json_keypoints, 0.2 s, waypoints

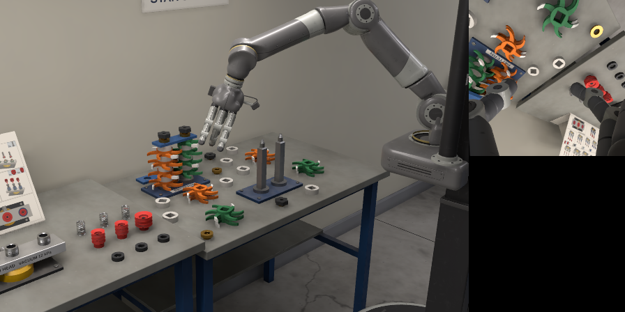R 568 506 287, 25 20 -95, -60 80 1, 79, tips 0 -57 176, 30 121 160, 0 46 178, -30 121 160. Base. Camera -705 1824 903, 63 -70 -35, -74 -67 1
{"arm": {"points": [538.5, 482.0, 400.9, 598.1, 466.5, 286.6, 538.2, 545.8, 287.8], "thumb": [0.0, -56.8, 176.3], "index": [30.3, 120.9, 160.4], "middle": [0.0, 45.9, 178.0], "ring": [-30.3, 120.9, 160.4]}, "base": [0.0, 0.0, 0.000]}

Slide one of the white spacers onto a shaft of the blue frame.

{"arm": {"points": [552.7, 499.6, 372.6, 615.6, 502.1, 261.2, 553.6, 566.1, 263.3], "thumb": [0.0, -47.8, 176.3], "index": [30.3, 124.7, 156.7], "middle": [0.0, 43.4, 178.0], "ring": [-30.3, 124.7, 156.7]}, "base": [-0.2, 0.0, 0.000]}
